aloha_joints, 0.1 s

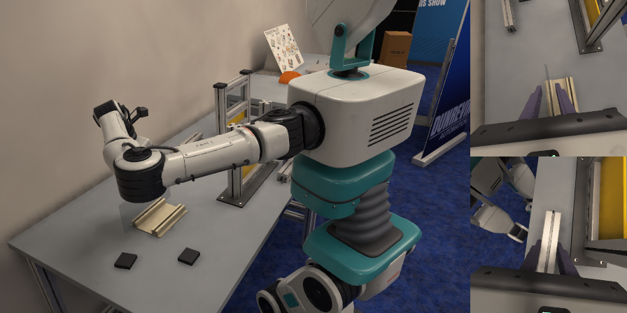R joints 38 41 -51 120 -106 94 -50, 332 -104 18, -14 33 -93, 92 40 0, 38. L joints 77 87 -76 99 -71 78 -55, 430 414 138, 17 -36 -92, -90 -43 0, 35. Torso joints 305. Base. Camera -417 710 682, 70 -52 -49, -60 -80 -1
[1.349, 1.511, -1.321, 1.720, -1.247, 1.353, -0.953, 0.28, 0.664, 0.714, -0.886, 2.089, -1.858, 1.634, -0.875, 0.30, 0.305, 0.000, 0.000, 0.000]

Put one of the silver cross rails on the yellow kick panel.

[1.349, 1.512, -1.321, 1.721, -1.247, 1.352, -0.954, 0.28, 0.682, 0.713, -0.876, 2.102, -1.837, 1.653, -0.857, 0.01, 0.305, 0.000, 0.000, 0.000]
